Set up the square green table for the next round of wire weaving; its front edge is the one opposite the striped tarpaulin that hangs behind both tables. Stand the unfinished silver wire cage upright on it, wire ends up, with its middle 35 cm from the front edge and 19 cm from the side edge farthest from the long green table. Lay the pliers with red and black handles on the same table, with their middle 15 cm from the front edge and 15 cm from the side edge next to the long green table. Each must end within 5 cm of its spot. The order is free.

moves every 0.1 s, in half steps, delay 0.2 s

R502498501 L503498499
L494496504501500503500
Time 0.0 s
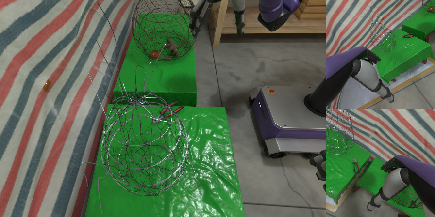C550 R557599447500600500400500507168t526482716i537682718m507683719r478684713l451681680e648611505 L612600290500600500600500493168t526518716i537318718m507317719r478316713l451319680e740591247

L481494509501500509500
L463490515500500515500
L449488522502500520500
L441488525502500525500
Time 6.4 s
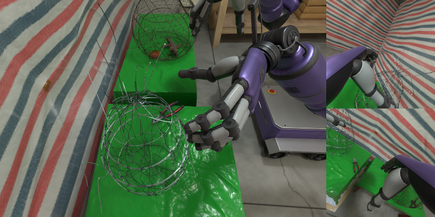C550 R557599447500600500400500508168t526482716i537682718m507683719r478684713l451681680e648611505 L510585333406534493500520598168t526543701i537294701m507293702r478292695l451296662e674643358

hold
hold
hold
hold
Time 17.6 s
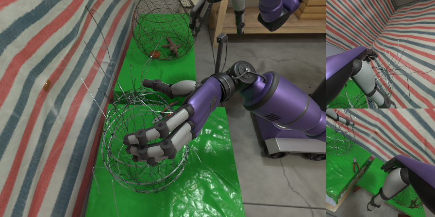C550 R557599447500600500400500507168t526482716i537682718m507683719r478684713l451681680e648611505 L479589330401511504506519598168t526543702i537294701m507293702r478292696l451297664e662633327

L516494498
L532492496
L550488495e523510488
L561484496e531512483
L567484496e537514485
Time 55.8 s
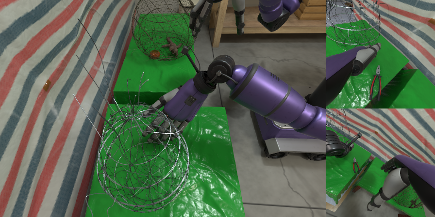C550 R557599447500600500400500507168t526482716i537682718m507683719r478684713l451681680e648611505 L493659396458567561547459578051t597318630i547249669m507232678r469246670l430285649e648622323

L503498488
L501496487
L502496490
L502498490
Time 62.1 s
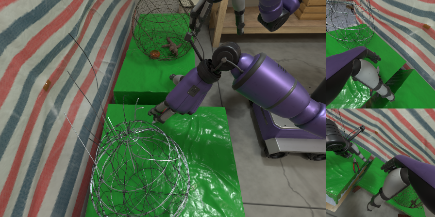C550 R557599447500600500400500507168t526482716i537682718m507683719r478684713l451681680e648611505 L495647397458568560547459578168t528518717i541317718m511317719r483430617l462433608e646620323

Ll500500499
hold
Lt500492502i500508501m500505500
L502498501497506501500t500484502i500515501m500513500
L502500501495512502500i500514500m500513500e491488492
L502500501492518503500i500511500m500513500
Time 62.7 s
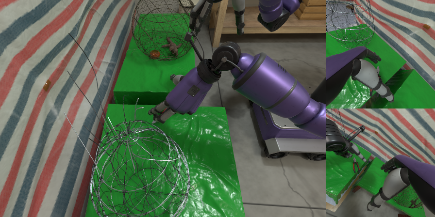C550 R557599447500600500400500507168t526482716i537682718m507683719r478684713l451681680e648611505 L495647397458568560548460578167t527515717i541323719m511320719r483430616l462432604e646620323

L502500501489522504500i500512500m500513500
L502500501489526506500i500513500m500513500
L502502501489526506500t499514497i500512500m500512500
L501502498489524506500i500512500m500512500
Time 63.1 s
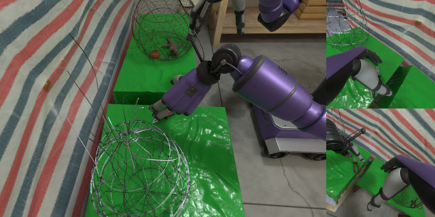C550 R557599447500600500400500507168t526482716i537682718m507683719r478684713l451681680e648611505 L496648397465571561560467573135t527501719i541341719m511338719r483430616l462432604e645618318

L503500499489524506500i500513500m500512500
L504500502491524507500i500512500m500512500
L502500501491524507500i500505500m500511500e487480484
L503500503489524506500i500504500m500505500
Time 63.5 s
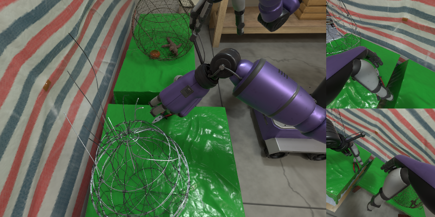C550 R557599447500600500400500507168t526482716i537682718m507683719r478684713l451681680e648611505 L496650398474576560574476563133t526515717i541357719m511354719r483430616l462432604e645615313

L502500501489524506500t500498501i501500500m500499500
L504500502489526504500t500491502i500503500m500501500r500500498l501500499
L502500501489524506500t500494500i500501500m500502500r499500500l501500500
L502498501491524507500t500489500r500500501
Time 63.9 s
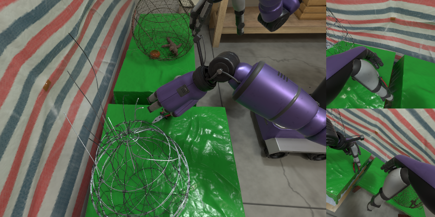C550 R557599447500600500400500508168t526482716i537682718m507683719r478684713l451681680e648611505 L497651399481579558584483551127t526515717i541362719m511360719r483430616l462432604e643611308

L505502504491524507500t500492499r500500501
L501500503489524506500t500489500
L503500503489524506500t500489500
L504500502489524506500t500489500
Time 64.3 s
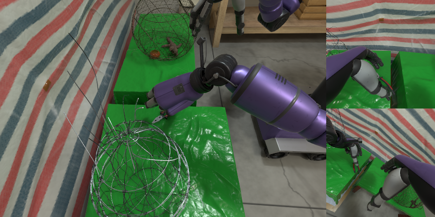C550 R557599447500600500400500507168t526482716i537682718m507683719r478684713l451681680e648611505 L498652399490584553594491532111t526501718i541363719m511362719r483430616l463432604e642607304

L503500503491524507500t500488500
L501500503491524507500t500488500
L503500503489524506500t500488500
L503498503489524506500t500497500
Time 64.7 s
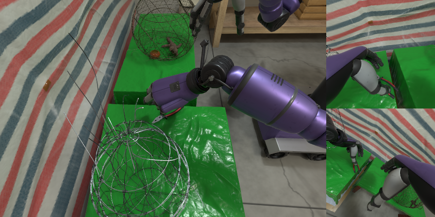C550 R557599447500600500400500507168t526482716i537682718m507683719r478684713l451681680e648611505 L498653400495588548599496516099t526488718i541363719m511362719r483430616l463432604e639603303

L505500504489524506500t501493500i500505500m500505500r500500497l500500498
L505502504489522506500t500497500i501500500m500501500r500499500l501500500e477480512
L503500503491522507500t500495500i500499500r500500501
L503498503491524507500t500497500l501500501
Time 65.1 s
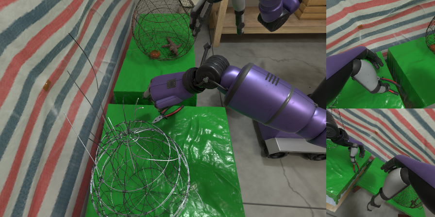C550 R557599447500600500400500508168t526482716i537682718m507683719r478684713l451681680e648611505 L499654400501592540600501497089t526479718i541364719m511363719r483430615l463432604e636599302

L505500504489524504500
L504502506489524504500
L504502506489524506500
L505504504491524507500
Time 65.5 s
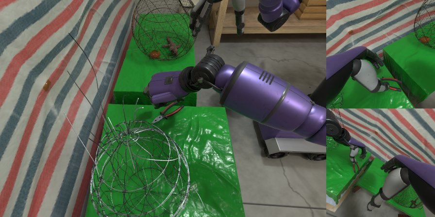C550 R557599447500600500400500508168t526482716i537682718m507683719r478684713l451681680e648611505 L500655401504595530597504475084t527474718i541363719m511363719r483430616l463432604e633594302

L505508504491522507500
L505516504489522506500
L503520503489524506500
L502520505489524506500
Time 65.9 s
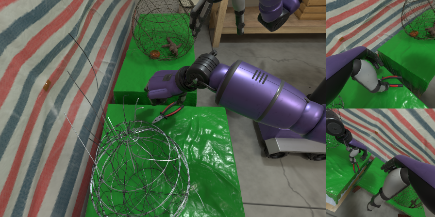C550 R557599447500600500400500508168t526482716i537682718m507683719r478684713l451681680e648611505 L500658402505598521590505457084t527473718i541363719m511363719r483430616l463432604e630592304

L505520504489524506500
L505520504489524506500
L503520503491522507500
L504522506489522506500
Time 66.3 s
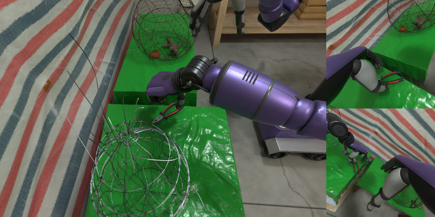C550 R557599447500600500400500508168t526482716i537682718m507683719r478684713l451681680e648611505 L501663402504599511580503440084t527473718i541363719m511363719r483430616l463432604e627590307

L507522505489522506500
L506518502491518505500
L504510502494512504500
L502502501497506501500
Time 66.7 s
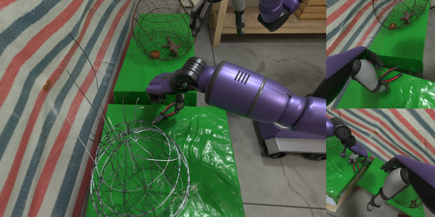C550 R557599447500600500400500508168t526482716i537682718m507683719r478684713l451681680e648611505 L501668402501600502567501426084t527473718i541363719m511363719r483430616l463432604e624589312

hold
hold
hold
L502498501
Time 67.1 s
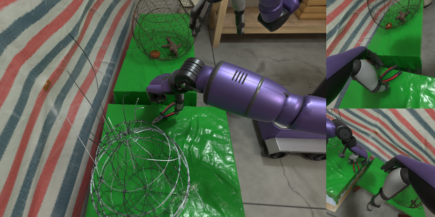C550 R557599447500600500400500507168t526482716i537682718m507683719r478684713l451681680e648611505 L501670402500600500564500423084t527473718i541363719m511363719r483430616l463432604e624589313

hold
Lt500495500i500504500m500504500
L502502501i500505500
L503506499t500497500i500501500m500501500
L503510499t500491499i500504500m500504500r500499496l500499497
L503508499t500497499i500501500m500501500r500500499l500500499
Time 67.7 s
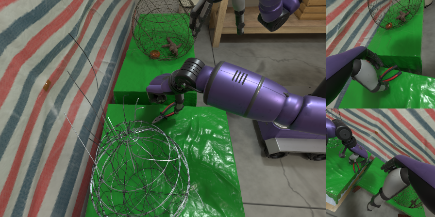C550 R557599447500600500400500507168t526482716i537682718m507683719r478684713l451681680e648611505 L501670402500600500564500423079t527471718i541365719m511365719r483430616l463432604e624589313

L502508501t500492499i500505500m500504500r500499496l500500497
L502508501t499504500i500499500m500499500r500500502l500501502
L503510499i500499500
L503510499
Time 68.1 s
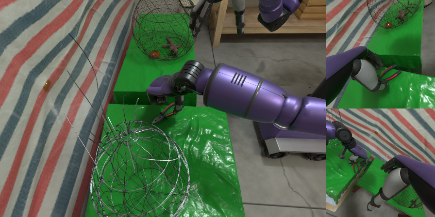C550 R557599447500600500400500508168t526482716i537682718m507683719r478684713l451681680e648611505 L501672402500600500564500423069t527464717i541369719m511369719r483430614l463431603e624590314

L502508501
L502508501
L502508501
L503508499e490500522
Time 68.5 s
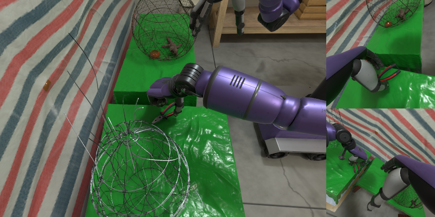C550 R557599447500600500400500508168t526482716i537682718m507683719r478684713l451681680e648611505 L501675402501600500564500423073t526468717i541368719m511368719r483429615l462432604e624591315

L503506499
L503506499
L504504502
L504504502
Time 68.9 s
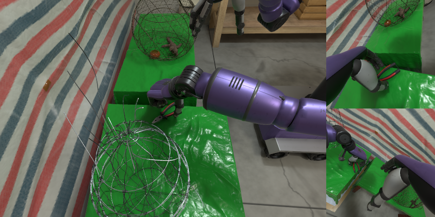C550 R557599447500600500400500508168t526482716i537682718m507683719r478684713l451681680e648612505 L501677402500600500564500423074t526468717i541368719m511368719r483429615l462432604e624591315

L502504501
hold
L502502501
L502500501
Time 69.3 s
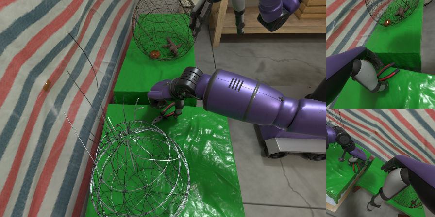C550 R557599447500600500400500507168t526482716i537682718m507683719r478684713l451681680e648611505 L501679402501600500564500423074t526468717i541368719m511368719r483429615l462432604e624592315

L502502501
L502500501
L502500501
L503500499
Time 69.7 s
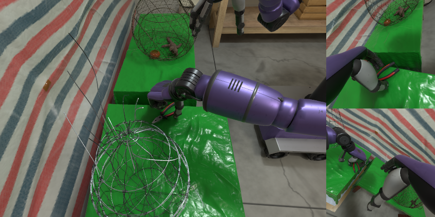C550 R557599447500600500400500507168t526482716i537682718m507683719r478684713l451681680e648611505 L501680402500600500564500423074t526468717i541368719m511368719r483429615l462432604e624592316

L503500499
L503502499
hold
L503498499
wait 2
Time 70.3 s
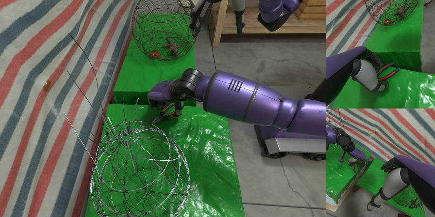C550 R557599447500600500400500507168t526482716i537682718m507683719r478684713l451681680e648611505 L501681403500600500564500423074t526468717i541368719m511368719r483429615l462432604e625592316

hold
Li501501500
Lt501501501
Lt500495500i500505500m500504500
L503496499
Lt500495500i499505500m500504500
Lt500496500i500505500m500504500
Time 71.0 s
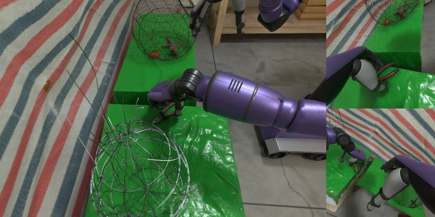C550 R557599447500600500400500507168t526482716i537682718m507683719r478684713l451681680e648611505 L501680402500600500564500423072t526468718i542369719m511369719r483429615l462432604e625592316

Lt500497500i500505500m500504500
Lt500496500i500499500m501504500
Lt500496500i500499500m501504500
Lm500504500
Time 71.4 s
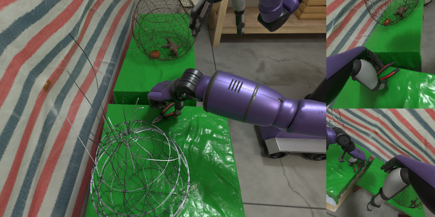C550 R557599447500600500400500507168t526482716i537682718m507683719r478684713l451681680e648611505 L501680402500600500564500423061t526462718i542374720m511374719r483429615l462432604e625592316

Lt500496500m500504500
Lt500496500m500504500
Lt500496500m500504500
Lt500497499i500503499m500501499
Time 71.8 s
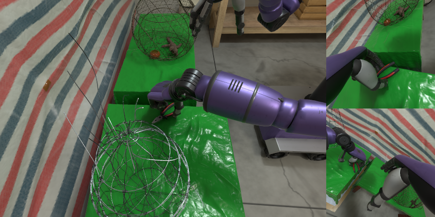C550 R557599447500600500400500507168t526482716i537682718m507683719r478684713l451681680e648611505 L501680402500600500564500423054t526457718i542373720m511380719r483429615l462432604e625592316

Lt501489497i499507499m499505498r500500496l501499496
Lt501480495i499511498m499509497r500500495l502499495
Lt501479495m499510497r500500495
Lt502479495i499511498m500510497r500500495l501499496
Lr500499495l501499496
Lr500499495l501499496
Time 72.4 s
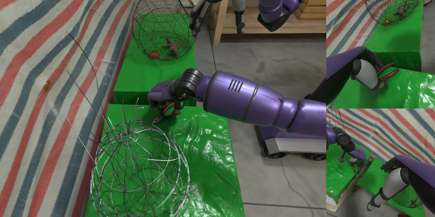C550 R557599447500600500400500507168t526482716i537682718m507683719r478684713l451681680e648611505 L501680402500600500564500423050t526455717i541376719m511381719r483429611l463431600e625592316

Lr499499495l500499496
Lr499499495l500499496
hold
Lr500499496l500499496
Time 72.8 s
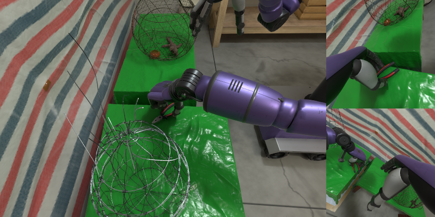C550 R557599447500600500400500507168t526482716i537682718m507683719r478684713l451681680e648611505 L501680402500600500564500423050t526455717i542376719m511382719r483429605l463430595e625592316

hold
Lr500498497l500498498
hold
Lr499497499l500499499
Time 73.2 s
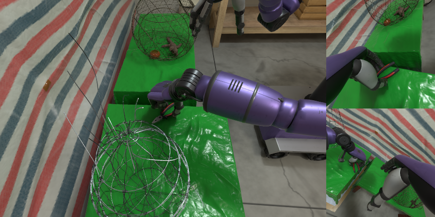C550 R557599447500600500400500507168t526482716i537682718m507683719r478684713l451681680e648611505 L501680402500600500564500423050t526455717i542376719m511382719r483428600l462428590e625592316

L503492499
L503488499
L502484501
L503484499t502484497l501500500
L505488498t501496500i500502500m500504499r500500501l501501501
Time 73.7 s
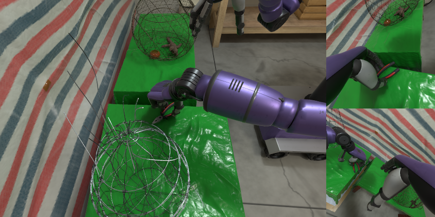C550 R557599447500600500400500507168t526482716i537682718m507683719r478684713l451681680e648611505 L501679402500600500564500423041t526449716i541379719m511384718r482425598l461427589e625592315

L509490495t500504502i500497501m500499501r500501502l502501503
L509490493i501498501m500498502r500502504l502502504
L509488493t499503501i500500501m500500501r500502505l501502504
L509490493t499504502i501499501m500500502r500503515l501504513
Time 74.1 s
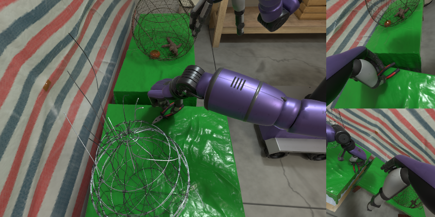C550 R557599447500600500400500507168t526482716i537682718m507683719r478684713l451681680e648611505 L502677402500600500564500423030t527442715i541383718m511388717r483426600l462428591e625591314

L508492497t499501502i500502501m500502501
Li500503500m500503501
Lt500497500i500505500m500505500
L504496500500500500500t500495500i500505500m500505500
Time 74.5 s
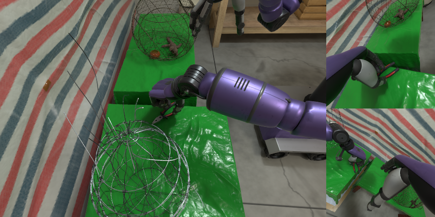C550 R557599447500600500400500507168t526482716i537682718m507683719r478684713l451681680e648611505 L503675401500600500564500423033t526446718i541384719m511389719r483429615l463432604e626591311

Li500504500m500505500
L502498501t500496500i500505500m500505500
Lt500496500i500505500m500505500
Lt500496500i500505500m500505500
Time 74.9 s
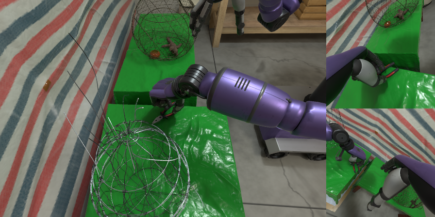C550 R557599447500600500400500507168t526482716i537682718m507683719r478684713l451681680e648611505 L503675401500600500564500423022t527441718i541390719m511395719r483429616l463432604e626592311

Lt500496500i500505500m500505500
Lt500496500i500505500m500505500
Lt500496500i500505500m500505500
Lt499496500i500505500m500505500
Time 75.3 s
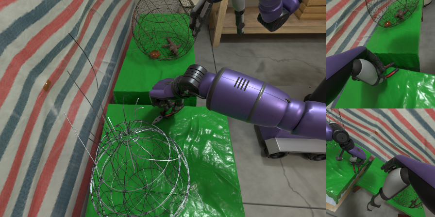C550 R557599447500600500400500507168t526482716i537682718m507683719r478684713l451681680e648611505 L503675401500600500564500423011t527436718i541396719m511402719r483429616l463432604e626591311

Lt499496500i500505500m500505500
Lt500496500i500505500
L501496498t500507500i500496500m500490500
L496492498t500516500i500485500m500482500
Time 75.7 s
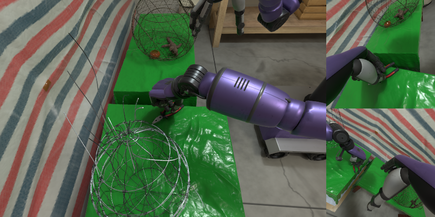C550 R557599447500600500400500507168t526482716i537682718m507683719r478684713l451681680e648611505 L503675401500600500564500423001t526432718i541402720m511407719r483429616l463432604e626591311

L493488497t500520500i500482500m500482499
L488486497m500486500
L485484495
L483484495
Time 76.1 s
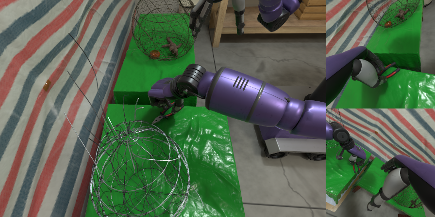C550 R557599447500600500400500508168t526482716i537682718m507683719r478684713l451681680e648611505 L502674400500600500564500423032t526448718i541388719m511390719r483429616l463432604e625591312

L485484494
L489486495
L491488496
hold
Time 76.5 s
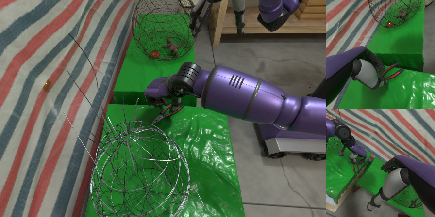C550 R557599447500600500400500508168t526482716i537682718m507683719r478684713l451681680e648611505 L498671399501600500564500423040t526451718i541385720m511385719r483429616l463432604e623589314

hold
hold
hold
Li500498500
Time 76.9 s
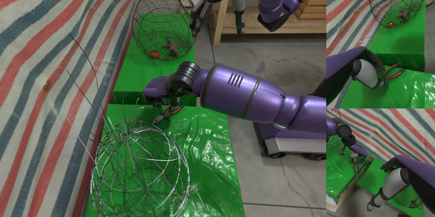C550 R557599447500600500400500507168t526482716i537682718m507683719r478684713l451681680e648611505 L497670399500600500564500423040t526451718i541385720m511385719r483429616l463432604e622588315

Lt499510502i499486503m499509494
Lt500530504i496465505m498531469
Lt500552501i494447501m499539438
Lt501554496i492451495m501523430
Lt500537495i490469493m502509451
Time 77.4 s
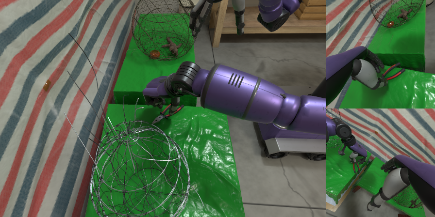C550 R557599447500600500400500507168t526482716i537682718m507683719r478684713l451681680e648611505 L497671399500600500564500423053t526463720i540369723m509398709r483429616l463432604e622588314

Lt500518496i491487495
Lm501501490
Li498499500m500499493
hold
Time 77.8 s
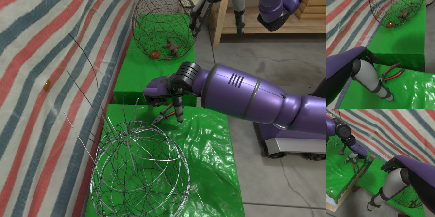C550 R557599447500600500400500507168t526482716i537682718m507683719r478684713l451681680e648611505 L497671399500600500564500424119t526517716i528319718m511425637r483429616l463432604e623588314

hold
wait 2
Lt500487502i500513502
Lt500482502i500518502
Lt500484501i500516501
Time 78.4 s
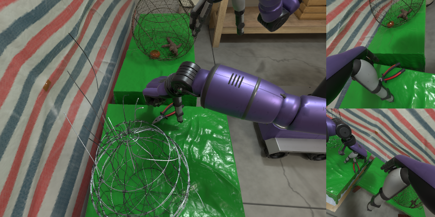C550 R557599447500600500400500507168t526482716i537682718m507683719r478684713l451681680e648611505 L497671399500600500564500423121t526518716i526318717m511424630r483429616l463432604e622588314

Lt500489500i500512500
Lt500489500i500512500
Lt500487500i500512500
Lt500488500i500512500
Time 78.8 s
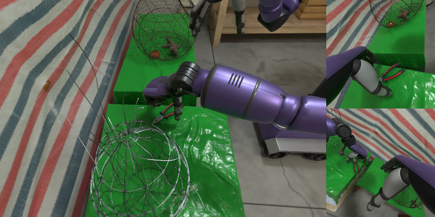C550 R557599447500600500400500507168t526482716i537682718m507683719r478684713l451681680e648611505 L497671399500600500564500423092t526499718i526338719m511424630r483429616l463432604e622588314

Lt500490500i500512500
Lt500490500i500512500
Lt500491500i500512500
Lt500491500i500512498
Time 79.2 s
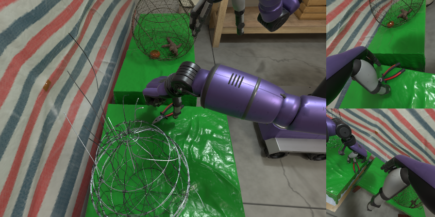C550 R557599447500600500400500507168t526482716i537682718m507683719r478684713l451681680e648611505 L497671399500600500564500423069t526485718i527354719m511424630r483429616l463432604e622588314

Lt500491500i500512491
Lt500490499i500510488
Lt500490493
Lt500490487
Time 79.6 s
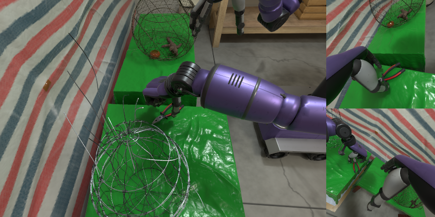C550 R557599447500600500400500507168t526482716i537682718m507683719r478684713l451681680e648611505 L497671399500600500564500423049t526473718i527371716m511424630r483429616l463432604e622588314

Lt500499501i500503499m500500499r500500499l500499499
Lt500508506i500500499m501500500r500501500l500499500
Lt500503504m500500501
L502498501t500495491m500500501
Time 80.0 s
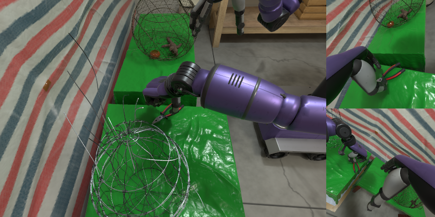C550 R557599447500600500400500507168t526482716i537682718m507683719r478684713l451681680e648611505 L497671399500600500564500423035t527462709i527376707m511424630r483429616l463432604e622588314

Lt500494495i500502500m499500500
Lt499498494i500500501
L503498499t500500497
Li500499500r500499500
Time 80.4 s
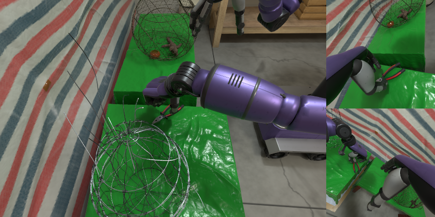C550 R557599447500600500400500507168t526482716i537682718m507683719r478684713l451681680e648611505 L497671399500600500564500423035t527462709i527377706m511424630r483430616l462431604e622588315

L502500501t500499498
hold
Lt500499499
L503498499
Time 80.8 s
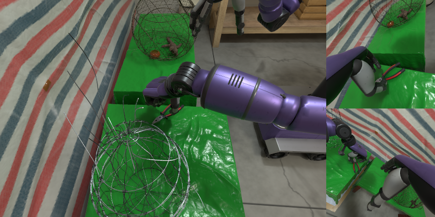C550 R557599447500600500400500507168t526482716i537682718m507683719r478684713l451681680e648611505 L497671399500600500564500423035t527461706i527376707m510424630r483430616l462431604e622588315

hold
hold
L503498499
L503498499
L502500501
